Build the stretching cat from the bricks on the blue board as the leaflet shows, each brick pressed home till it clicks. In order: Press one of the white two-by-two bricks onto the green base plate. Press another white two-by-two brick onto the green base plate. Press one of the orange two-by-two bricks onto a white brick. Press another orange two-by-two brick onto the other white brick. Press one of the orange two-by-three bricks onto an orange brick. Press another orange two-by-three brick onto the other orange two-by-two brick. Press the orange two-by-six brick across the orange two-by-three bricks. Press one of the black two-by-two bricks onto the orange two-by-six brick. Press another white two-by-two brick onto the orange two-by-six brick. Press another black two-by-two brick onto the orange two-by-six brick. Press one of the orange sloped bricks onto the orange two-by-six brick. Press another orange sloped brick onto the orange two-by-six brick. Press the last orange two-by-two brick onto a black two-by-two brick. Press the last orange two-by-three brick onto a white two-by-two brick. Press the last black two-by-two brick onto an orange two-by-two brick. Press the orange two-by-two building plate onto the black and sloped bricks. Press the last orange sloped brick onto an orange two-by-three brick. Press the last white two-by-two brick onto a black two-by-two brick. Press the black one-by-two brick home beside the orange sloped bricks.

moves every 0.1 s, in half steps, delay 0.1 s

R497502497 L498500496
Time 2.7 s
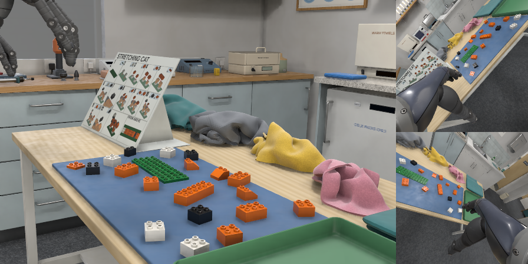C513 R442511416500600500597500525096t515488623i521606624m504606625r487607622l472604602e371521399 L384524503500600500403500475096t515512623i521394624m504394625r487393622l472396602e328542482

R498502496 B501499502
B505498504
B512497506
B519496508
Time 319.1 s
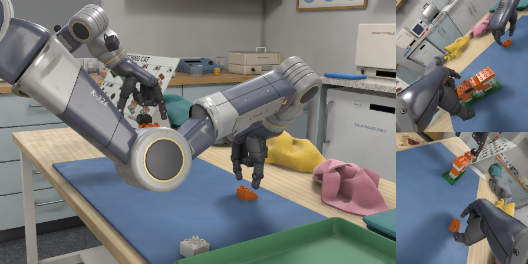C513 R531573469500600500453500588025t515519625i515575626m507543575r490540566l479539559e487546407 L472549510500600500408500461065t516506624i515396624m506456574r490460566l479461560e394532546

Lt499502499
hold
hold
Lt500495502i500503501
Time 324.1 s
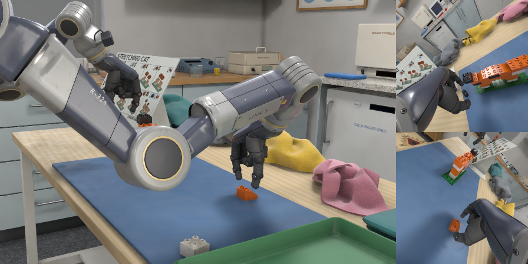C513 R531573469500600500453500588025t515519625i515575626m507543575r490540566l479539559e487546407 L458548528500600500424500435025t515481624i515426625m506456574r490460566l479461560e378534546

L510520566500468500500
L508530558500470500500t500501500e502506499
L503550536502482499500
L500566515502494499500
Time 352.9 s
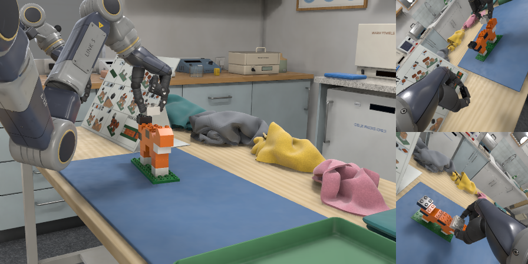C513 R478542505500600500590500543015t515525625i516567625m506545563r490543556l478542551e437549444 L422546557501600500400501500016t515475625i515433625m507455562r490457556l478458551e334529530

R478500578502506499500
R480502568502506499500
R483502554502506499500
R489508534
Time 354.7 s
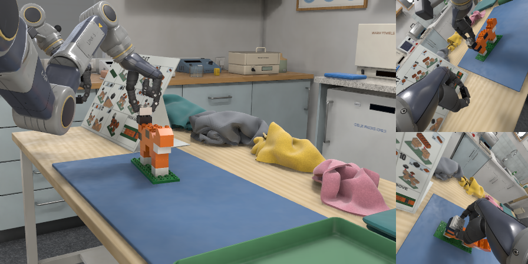C513 R472547529499600499593502536015t515525625i515567625m506545563r490543556l478542551e435536454 L422546557501600500400501500016t515475625i515433625m507455562r490457556l478458551e334529530

hold
hold
R498498501500498500500t500508498i501491498
R499498503500496500500
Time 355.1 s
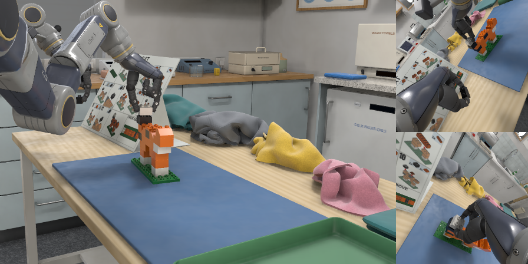C513 R472547529498600499593502536015t516527625i514568626m506545563r490543556l478542551e435536454 L422546557501600500400501500016t515475625i515433625m507455562r490457556l478458551e334529530

hold
hold
R498498496
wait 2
R498498495
R497498493
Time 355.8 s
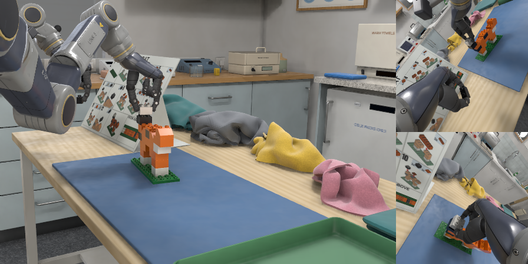C513 R472547530498600498593502538015t516526624i514568626m506545563r490543556l478542551e435536454 L422546557501600500400501500016t515475625i515433625m507455562r490457556l478458551e334529530

hold
hold
hold
R498500496t499508498i502490498
hold
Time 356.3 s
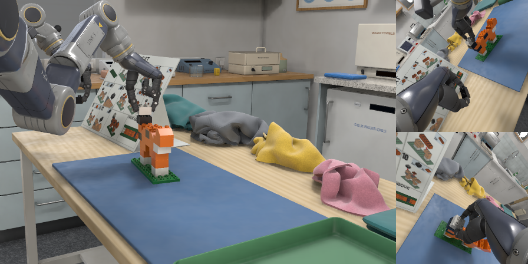C513 R472547529498600498593502538015t516526624i514568626m506545563r490543556l478542551e435536454 L422546557501600500400501500016t515475625i515433625m507455562r490457556l478458551e334529530

R499502498
hold
hold
hold
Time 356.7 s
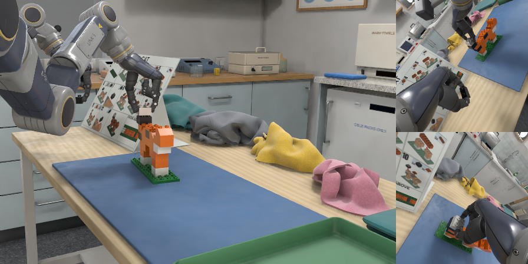C513 R471547530498600499593502538015t515526624i515567626m506545563r490543556l478542551e434536454 L422546557501600500400501500016t515475625i515433625m507455562r490457556l478458551e334529530

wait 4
Lt501489498
R501498497
hold
R502500499
hold
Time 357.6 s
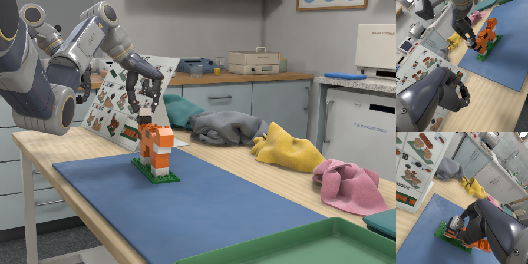C513 R472547530498600498593502538015t515526624i515567626m506545563r490543556l478542551e435536454 L422546557501600500400501500016t515475625i515433626m507455562r490457556l478458551e334529530

hold
hold
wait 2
R498500496
hold
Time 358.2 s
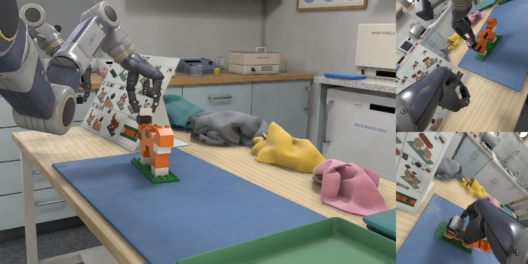C513 R472547530498600498593502538015t515526624i515567626m506545563r490543556l478542551e435536454 L422546557501600500400501500016t515475625i515433626m507455562r490457556l478458551e334529530

R498500496
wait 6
Rt501505499i501496499
Rt500499500i500499500
Rt500498500i500501500
Rt500497500i500502500
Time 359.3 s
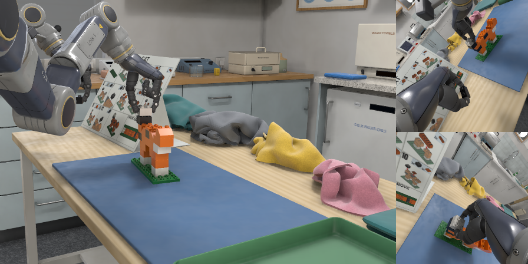C513 R472548530498600498593502538017t515525624i515569626m506545563r490543556l478542551e435536454 L422546557501600500400501500016t515475625i515433626m507455562r490457556l478458551e334529530

Rt500496500i500504500
Rt500496500i500506500m500499503r500499502l500499501
Ri500504500m500499506r500496503l501498505
Rm500500506r500499505l500499503
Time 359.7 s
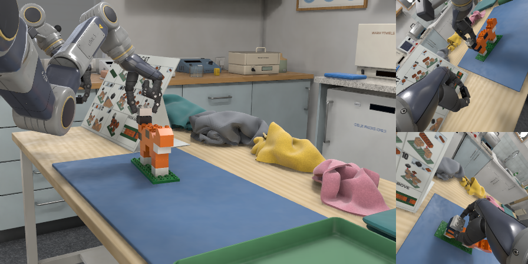C513 R472548530498600498593502538023t515521624i515574626m506544565r490542557l478541552e435536454 L422546557501600500400501500016t515475625i515433626m507455562r490457556l478458551e334529530

Ri500499499m500500506r500499503l501498505
Rm500500505r500501505l500499504
R498494496m500500504l500499504
R499488498l500500502
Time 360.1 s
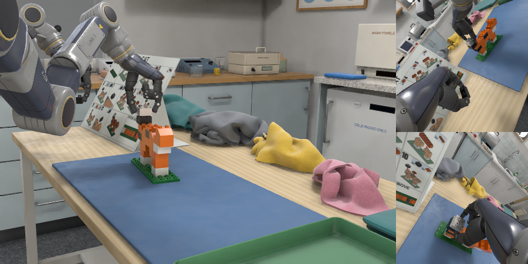C513 R472548530498600498593502538023t515520624i515573625m506544572r490541562l479539557e435536454 L422546557501600500400501500016t515475625i515433626m507455562r490457556l478458551e334529530

R499478498r500500502
R498470496l501500501
R491470500r500499501
R477480504502500499500r500499501
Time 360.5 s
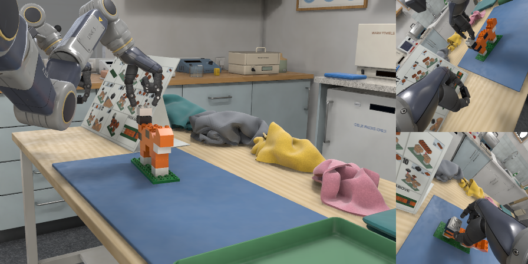C513 R471543530498600499593502538024t515520624i515574625m506544574r490541565l479539559e435534455 L422546557501600500400501500016t515475625i515433626m507455562r490457556l478458551e334529530

R470492507
R470498507501498497500
R476498504
R483500501502500499500
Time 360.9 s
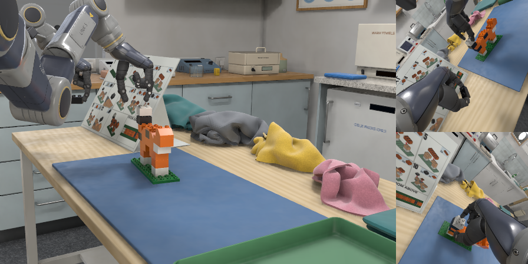C513 R465541532500600499592501539024t515520624i515574625m506544574r490540566l479539560e432533456 L422546557501600500400501500016t515475625i515433626m507455562r490457556l478458551e334529530

R489500500
hold
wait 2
R498500496
R498504495
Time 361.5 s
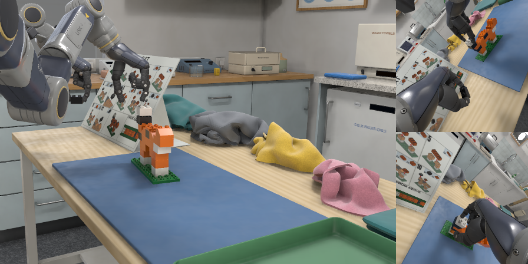C513 R464541532500600500592500538024t515520624i515574625m506544574r490540566l479539560e431533456 L422546557501600500400501500016t515475625i515433626m507455562r490457556l478458551e334529530

R499506494
R499506494
R500504496
hold
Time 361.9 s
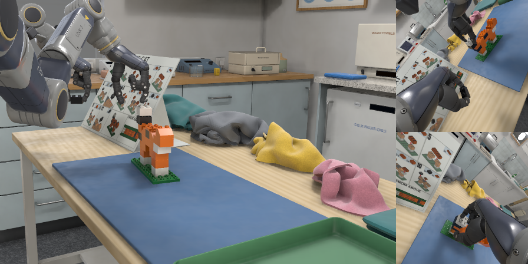C513 R464543532500600500592500538024t515520624i515574625m506544574r490540566l479539560e431534455 L422546557501600500400501500016t515475625i515433626m507455562r490457556l478458551e334529530

Lt502489498
hold
hold
R500500496
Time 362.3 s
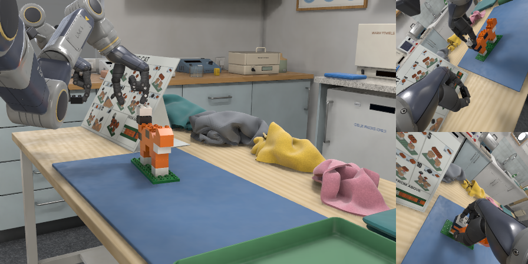C513 R464543532500600500592500538024t515520624i515574625m506544574r490540566l479539560e431534455 L422546557501600500400501500016t515475625i515433626m507455562r490457556l478458551e334529530

R501504493
hold
R502500495
R501500497
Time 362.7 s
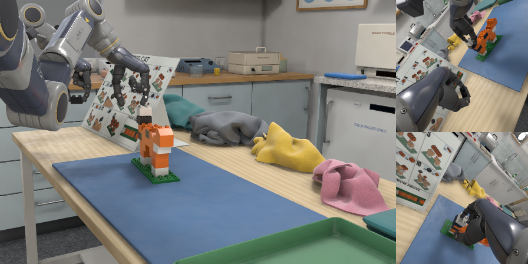C513 R464544531500600500592500538024t515520624i515574625m506544574r490540566l479539560e431535455 L422546557501600500400501500016t516475625i515433626m507455562r490457556l478458551e334529530

R501502497
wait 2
Ri499501501
R498500496
hold
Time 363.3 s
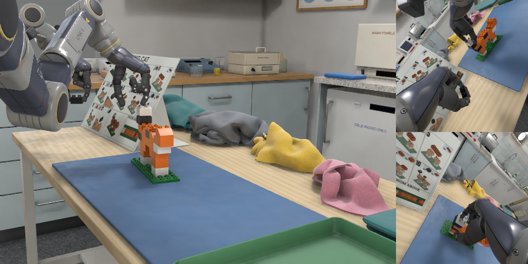C513 R464544531500600500592500538023t515520624i515573625m506544574r490540566l479539560e431535455 L422546557501600500400501500016t516475625i515433626m507455562r490457556l478458551e334529530

hold
Ri500501500
Lt500490498
hold
hold
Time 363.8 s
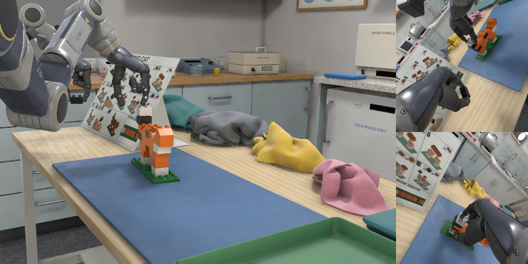C513 R464544531500600500592500538024t515520624i515573626m506544574r490540566l479539560e431535455 L422546557501600500400501500016t515475625i515433626m507455562r490457556l478458551e334529530

Ri499502500
R500502496
R501504493
R501506493
hold
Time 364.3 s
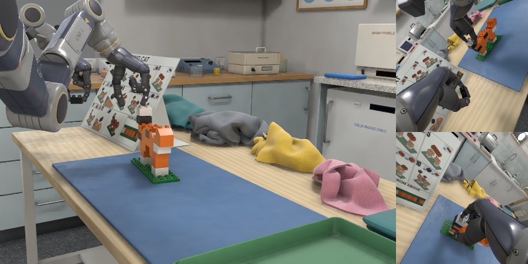C513 R464544531500600500592500539024t515520624i515574625m506544574r490540566l479539560e431535454 L422546557501600500400501500016t515475625i515433626m507455562r490457556l478458551e334529530

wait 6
R501506493
R501508493
R501510493
R500512491
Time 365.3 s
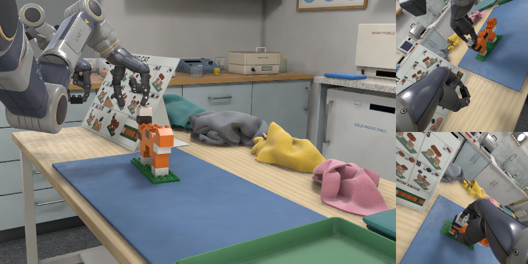C513 R464544531500600501592499539024t515520624i515574625m506544574r490540566l479539560e431536454 L422546557501600500400501500016t515475625i515433626m507455562r490457556l478458551e334529530

hold
hold
R501510493
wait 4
R501512493i498501500
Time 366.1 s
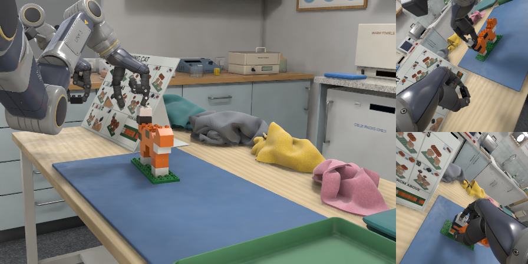C513 R464544531501600501592499539024t515520624i515574625m506544574r490540566l479539560e431536454 L422546557501600500400501500016t515475625i515433626m507455562r490457556l478458551e334529530

R501514493
R501516493
R500518491
hold
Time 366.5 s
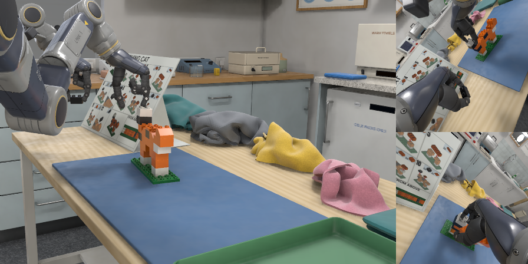C513 R464545531501600501592499539024t515520624i515574625m506544574r490540566l479539560e431537454 L422546557501600500400501500016t515475625i515433626m507455562r490457556l478458551e334529530

Ri499501501
hold
Lt499489498
hold
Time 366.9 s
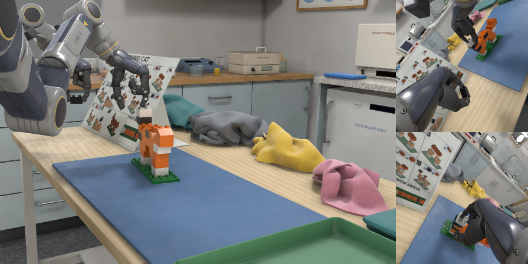C513 R464545531501600502592498539023t515520624i515573625m506544574r490540566l479539560e431537453 L422546557501600500400501500016t515475625i515433626m507455562r490457556l478458551e334529530

hold
hold
R501512493 Lt502489497
R499508494i498502501
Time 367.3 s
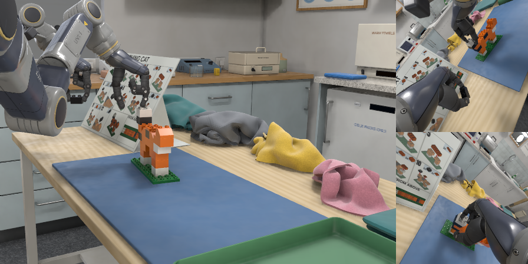C513 R464545531501600502592498539023t515520624i515573625m506544574r490540566l479539560e431537454 L422546557501600500400501500016t514475625i515433626m507455562r490457556l478458551e334529530

R500504496
R500498496i498502500
R502486495e494486507
R502472490i499502500
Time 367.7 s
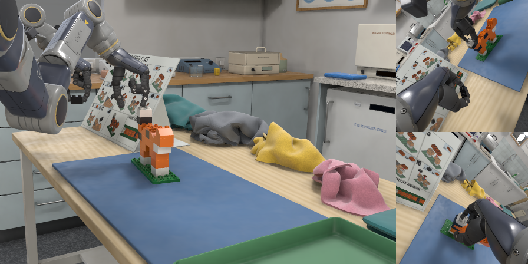C513 R464544531500600500592500539024t515520624i514574626m506544574r490540566l479539560e431536454 L422546557501600500400501500015t515474625i515433626m507455562r490457556l478458551e334529530

R506464475500496500500i501501500
R514466454500492500500i501499499
R521482434500490500500
R524496421500490500500
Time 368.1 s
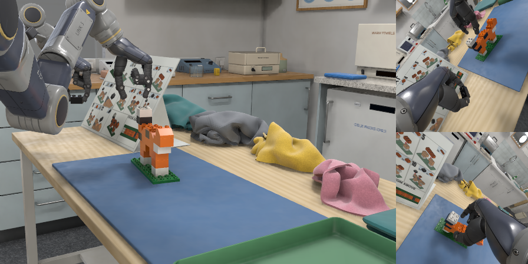C513 R467538524500600500591500542024t515520624i515574625m506544574r490540566l479539560e432536454 L422546557501600500400501500015t515474625i515433626m507455562r490457556l478458551e334529530

R527500418500490500500
R527500418500488500500
R529500417498488501500
R530498416498488501500 L500498496
